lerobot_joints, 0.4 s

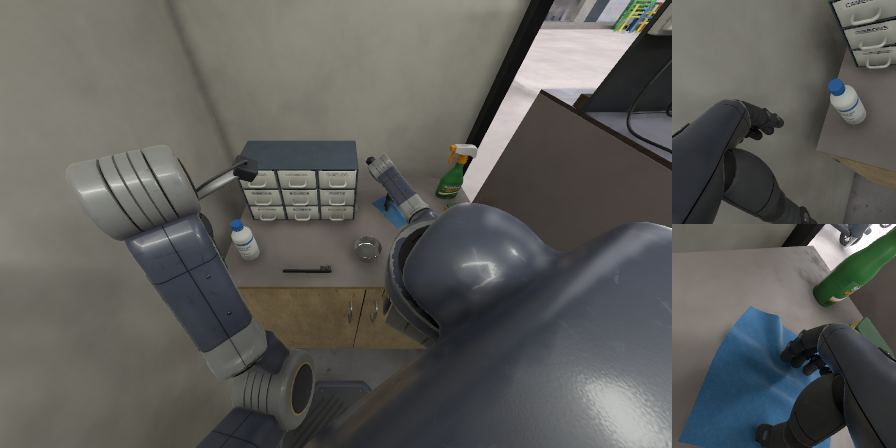R joints 77 55 -63 62 10 -89 83, 373 -673 14, -1 1 -100, -32 -95 0, 72, tips 15 4 124, 21 91 125, 4 91 125, -13 89 122, -28 92 108. L joints -66 62 22 99 -54 -115 7, 424 -61 281, 0 0 -100, -100 0 0, 96, tips 15 12 123, 21 -106 124, 4 -106 125, -13 -107 122, -28 -104 102. Torso joints 574. Head -45 48. Camera 88 -58 614, 47 -47 -75, -71 -71 0
{"right_j1.pos": 76.7, "right_j2.pos": 54.8, "right_j3.pos": -62.9, "right_j4.pos": 61.6, "right_j5.pos": 10.0, "right_j6.pos": -89.1, "right_j7.pos": 83.0, "right_grip.pos": 74, "right_thumb_x.pos": 15.0, "right_thumb_y.pos": 4.5, "right_thumb_z.pos": 124.1, "right_index_x.pos": 20.9, "right_index_y.pos": 90.5, "right_index_z.pos": 125.1, "right_middle_x.pos": 4.1, "right_middle_y.pos": 91.4, "right_middle_z.pos": 124.8, "right_ring_x.pos": -12.8, "right_ring_y.pos": 89.5, "right_ring_z.pos": 121.7, "right_little_x.pos": -28.0, "right_little_y.pos": 91.9, "right_little_z.pos": 108.3, "left_j1.pos": -65.6, "left_j2.pos": 62.2, "left_j3.pos": 22.1, "left_j4.pos": 98.7, "left_j5.pos": -53.9, "left_j6.pos": -115.3, "left_j7.pos": 7.2, "left_grip.pos": 100, "left_thumb_x.pos": 15.0, "left_thumb_y.pos": 12.0, "left_thumb_z.pos": 123.1, "left_index_x.pos": 21.1, "left_index_y.pos": -105.7, "left_index_z.pos": 124.2, "left_middle_x.pos": 4.0, "left_middle_y.pos": -106.2, "left_middle_z.pos": 125.3, "left_ring_x.pos": -12.6, "left_ring_y.pos": -106.9, "left_ring_z.pos": 121.5, "left_little_x.pos": -28.2, "left_little_y.pos": -104.4, "left_little_z.pos": 102.2, "t1.pos": 574.2, "pan.pos": -44.9, "tilt.pos": 48.1}

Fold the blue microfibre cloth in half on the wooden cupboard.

{"right_j1.pos": 77.2, "right_j2.pos": 55.1, "right_j3.pos": -62.8, "right_j4.pos": 62.2, "right_j5.pos": 10.4, "right_j6.pos": -89.2, "right_j7.pos": 81.6, "right_grip.pos": 70, "right_thumb_x.pos": 15.0, "right_thumb_y.pos": 6.9, "right_thumb_z.pos": 124.1, "right_index_x.pos": 20.9, "right_index_y.pos": 87.1, "right_index_z.pos": 125.1, "right_middle_x.pos": 4.2, "right_middle_y.pos": 85.5, "right_middle_z.pos": 125.2, "right_ring_x.pos": -12.8, "right_ring_y.pos": 87.6, "right_ring_z.pos": 121.7, "right_little_x.pos": -27.9, "right_little_y.pos": 89.9, "right_little_z.pos": 108.8, "left_j1.pos": -65.6, "left_j2.pos": 62.2, "left_j3.pos": 22.1, "left_j4.pos": 98.8, "left_j5.pos": -53.9, "left_j6.pos": -115.3, "left_j7.pos": 7.1, "left_grip.pos": 100, "left_thumb_x.pos": 15.0, "left_thumb_y.pos": 12.0, "left_thumb_z.pos": 123.1, "left_index_x.pos": 21.1, "left_index_y.pos": -105.7, "left_index_z.pos": 124.2, "left_middle_x.pos": 4.0, "left_middle_y.pos": -106.2, "left_middle_z.pos": 125.3, "left_ring_x.pos": -12.6, "left_ring_y.pos": -106.9, "left_ring_z.pos": 121.5, "left_little_x.pos": -28.2, "left_little_y.pos": -104.4, "left_little_z.pos": 102.2, "t1.pos": 574.1, "pan.pos": -44.9, "tilt.pos": 48.1}
